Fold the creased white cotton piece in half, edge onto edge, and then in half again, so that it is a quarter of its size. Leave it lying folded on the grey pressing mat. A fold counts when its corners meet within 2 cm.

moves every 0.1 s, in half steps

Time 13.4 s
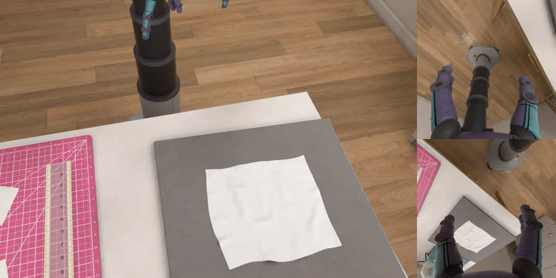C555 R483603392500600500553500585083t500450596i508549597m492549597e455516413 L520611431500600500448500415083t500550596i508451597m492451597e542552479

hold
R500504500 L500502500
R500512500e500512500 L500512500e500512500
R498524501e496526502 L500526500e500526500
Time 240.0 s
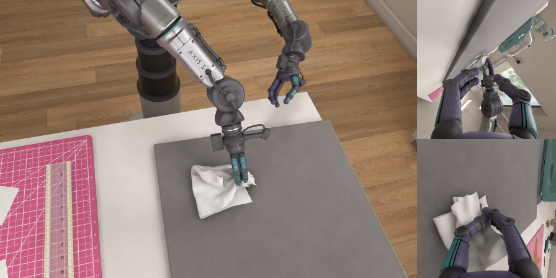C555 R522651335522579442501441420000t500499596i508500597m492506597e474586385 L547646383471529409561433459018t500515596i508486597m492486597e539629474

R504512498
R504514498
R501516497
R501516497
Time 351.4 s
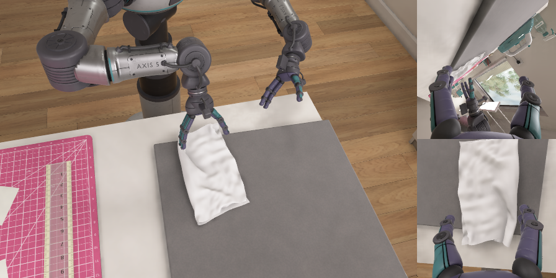C555 R503648359514591461406499465083t500451596i508548597m492548597e442609370 L547646383471529409561433459083t500550595i508451596m492451596e540629474

R491500528500500500500e496544500 Le500500500
R492500517e494534501
Re498514501
R500498500
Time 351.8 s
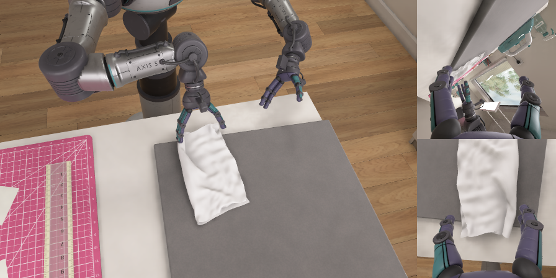C555 R502648361514591460406499465083t500451596i508548597m492548597e441615370 L547646383471529409561433459083t500550595i508451596m492451596e540629474

hold
hold
R500500500505500502500t500502500i500499500m500499500
R501502502511502504500t500506500i500495500m500496500
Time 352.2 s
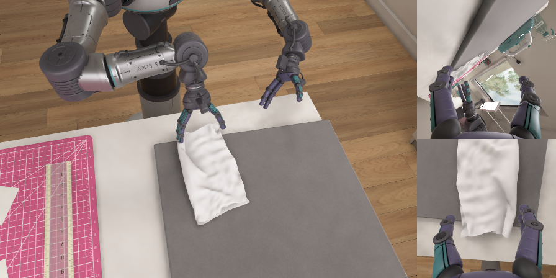C555 R502648361513592463406499465083t500452596i508547597m492547597e442615370 L547646383471529409561433459083t500550595i508451596m492451596e540629474

R501504502515502504500t500509500i500492500m500492500
R499508503518502505500t500510500i500490500m500490500
R499510503520502506500t500510500i500490500m500490500
R502512504521502508500t500508500i500489500m500490500
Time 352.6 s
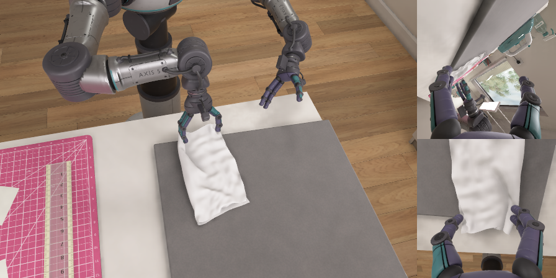C555 R502650362508597476406500467060t500464596i508536597m492536597e443615370 L547646383471529409561433459083t500550595i508451596m492451596e540629474

R502514504519502509500t500506500i500489500m500490500
R502514504519502507500t500505500i500489500m500490500
R500512504516502506500t500505500i500491500m500490500
R499512503513500505500t500506500i500496500m500496500
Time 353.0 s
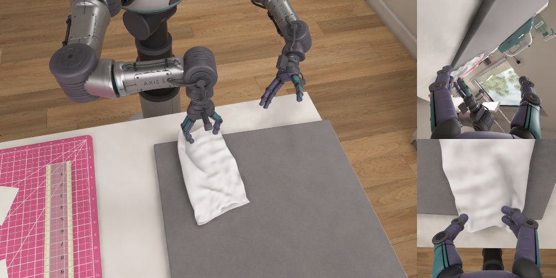C555 R502653363503599489405499468042t500470596i508524597m492524597e446616370 L547646383471529409561433459083t500550595i508451596m492451596e540629474

R501512502508500503500t500508499i500497499m500496499
R500514500t500500499i500496499m500496499
R500514500t500510498i500489497m500488497
R500514500t500502500i500499500m500499500
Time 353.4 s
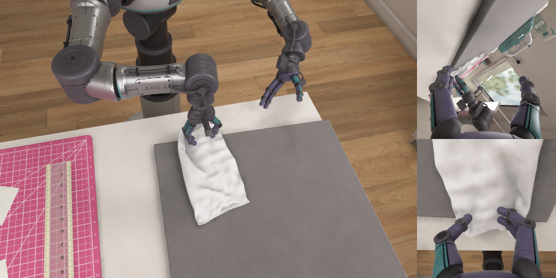C555 R503656363502600492405499468028t500478595i508517596m492517596e446617370 L547646383471529409561433459083t500550595i508451596m492451596e540629474

Rt500506500i500498500m500497500
R498502501t500499501i500505501m500505501
hold
hold
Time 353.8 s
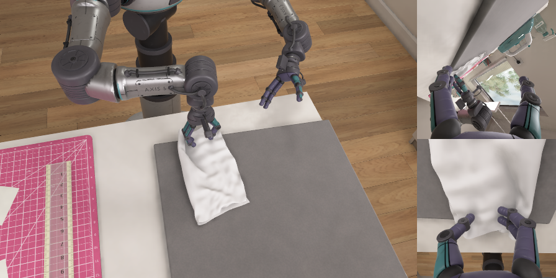C555 R502657363502600492405499468031t500478596i508521596m492521597e446617370 L547646383471529409561433459083t500550595i508451596m492451596e540629474

hold
hold
R505502502
R508506503
R505508502
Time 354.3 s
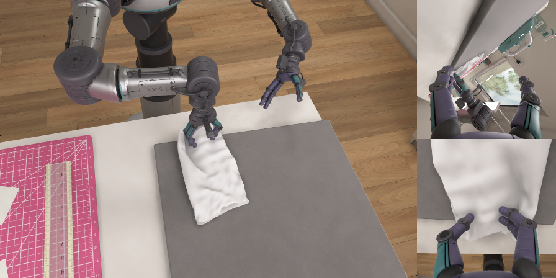C555 R503658364502600492405499468032t500478596i508521596m492521597e447617370 L547646383471529409561433459083t500550595i508451596m492451596e540629474

R503506501
R502504499
hold
R505502502
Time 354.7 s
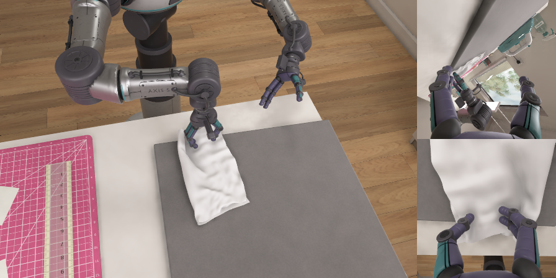C555 R504659364502600492405499468032t500478596i508521596m492522596e447618370 L547646383471529409561433459083t500550595i508451596m492451596e540629474

R508500503
R511500504
R511502504m500498500
R508500503
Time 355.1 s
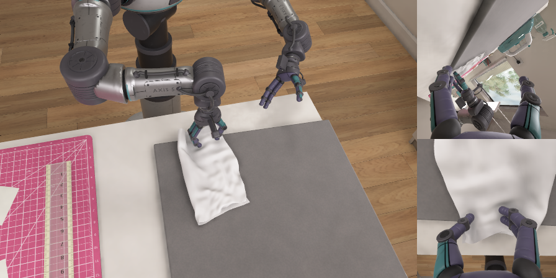C555 R506659364502600492405499468033t500478596i508521596m492523597e449618370 L547646383471529409561433459083t500550595i508451596m492451596e540629474

Rm500497500
Rm500497500
hold
Rm500497500
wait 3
R496502500499504503500t500499500i500502501m500500501
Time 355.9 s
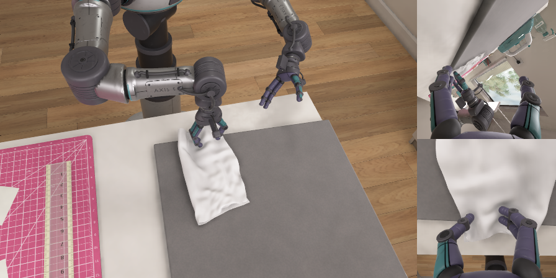C555 R506659364502600492405499469032t500478596i508521596m492521597e450618370 L547646383471529409561433459083t500550595i508451596m492451596e540629474

R491500500497508508500t500495500i500505500m500504501
R490500498t500491500i500508500m500510501
R492502497t500488500i500510500m500514500
R492502497t500484499i500511500m500513499
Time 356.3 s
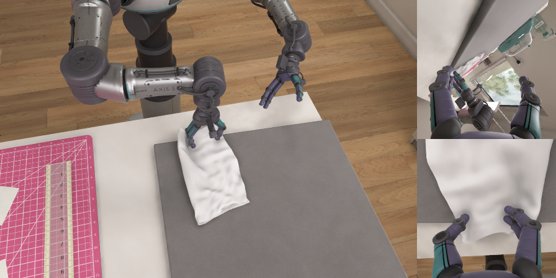C555 R504659364498600490404496472049t500470596i508530597m492530598e449618370 L546646383471529409561433459083t500550595i508451596m492451596e540629474

R490500498t500481498i500512500m500513499
R490502498501500497500t500479496i500512499m500512499
R490502498t500483496i500510500m500509500
R490500498501500497500t500491497i500506500
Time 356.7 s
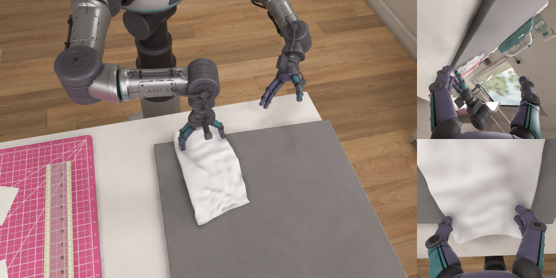C555 R502659363500600491404497472083t500447593i508544597m492544597e447617370 L547646383471529409561433459083t500550595i508451596m492451596e540629474

R492500497t500503502
R493500499501500497500t500508503
R493500499
Rt500504502
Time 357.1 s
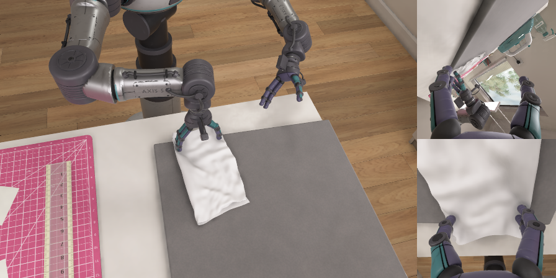C555 R501659363501600491404499472080t500453595i508545597m492544597e445617370 L547646383471529409561433459083t500550595i508451596m492451596e540629474

Rt500502501m500501500
hold
Rm500502499
hold
Rt500501500
hold
Rt500502501
hold
R500498500500500504500t500499501i500503500m500503500
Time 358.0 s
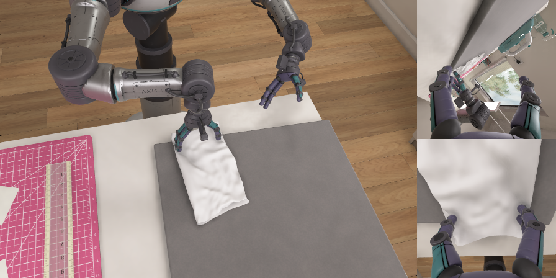C555 R501659363501600491404499472080t500454596i508545597m492546596e444617370 L547646383471529409561433459083t500550595i508451596m492451596e540629474

R500496500500500515500t500498501m500504500
R503494501500500520500t500498500m500502500
R504496500499500516500t500498500
R505498502499500512500m500499501e519508502
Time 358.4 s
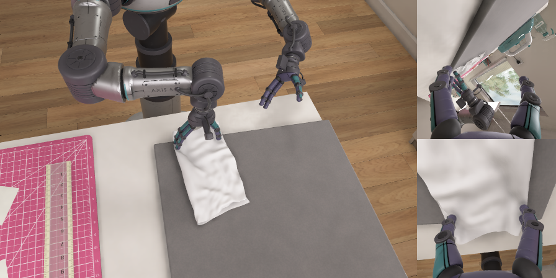C555 R501658363490599491405488472083t500452597i508548597m492549596e449617370 L547646383471529409561433459083t500550595i508451596m492451596e540629474

R508500503t500497499
R508502503
R507504501500500500500
R505504502500500496500
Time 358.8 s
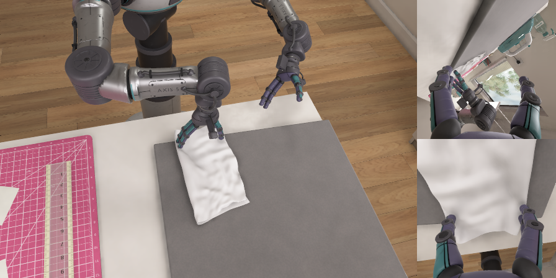C555 R502657363488599491405486472083t500452597i508548597m492548597e452618370 L547646383471529409561433459083t500550595i508451596m492451596e540629474

R503506501502500490500
R500508500505500487500t500497499
R497508499504500485500
R497508499503500488500t500498499
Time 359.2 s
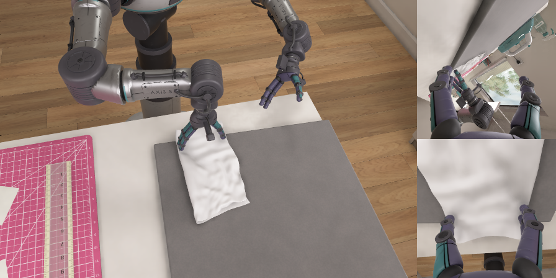C555 R503659363498600494404496471083t500449596i508548597m492548597e448618370 L547646383471529409561433459083t500550595i508451596m492451596e540629474

hold
R498502501501502497500t500500499
Rt500501499
R500502500500500500500t500501500m500499500
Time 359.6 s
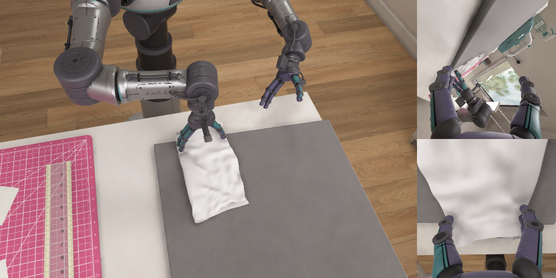C555 R502659363501600495404500472083t500450595i508548597m492549597e446618370 L547646383471529409561433459083t500550595i508451596m492451596e540629474

Rt500501501
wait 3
Rt500501500
hold
R500500500t500502500
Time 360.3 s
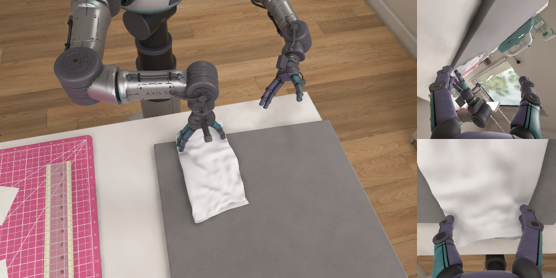C555 R503659363501600495404499472083t500450596i508548597m492549596e447618370 L547646383471529409561433459083t500550595i508451596m492451596e540629474

R500490500
R500480496m500498501
R503474488t500499500m500499500
R507472481501500497500t500499500
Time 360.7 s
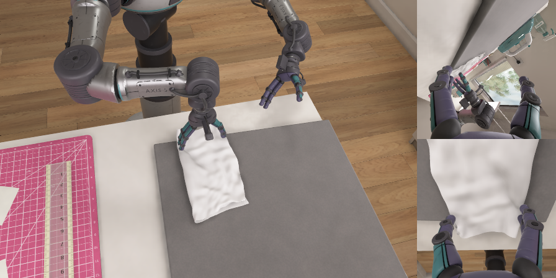C555 R503655361501600495404500472083t500451596i508548597m492547597e447617370 L547646383471529409561433459083t500550595i508451596m492451596e540629474

R506476475m500501500
R507480468500502500500
R510488464500502500500
R511496462
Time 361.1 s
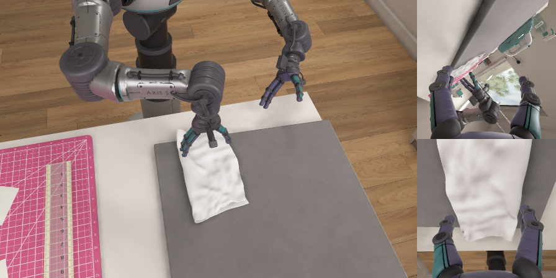C555 R505651354502600496404501473083t500451596i508548597m492549597e450615370 L547646383471529409561433459083t500550595i508451596m492451596e540629474

R509506463499500498500
R509512467
R508518474
R507522481
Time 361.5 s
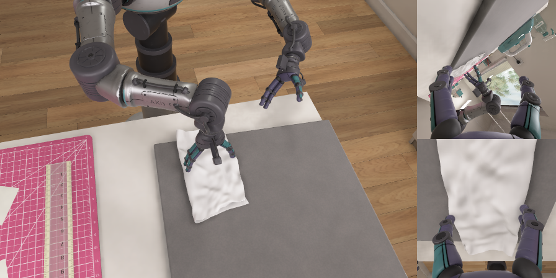C555 R507655347502600495404501473083t500451596i508548597m492549597e454616370 L547646383471529409561433459083t500550595i508451596m492451596e540629474

R504524489
R500524496499502498500
R499516498
R500506500
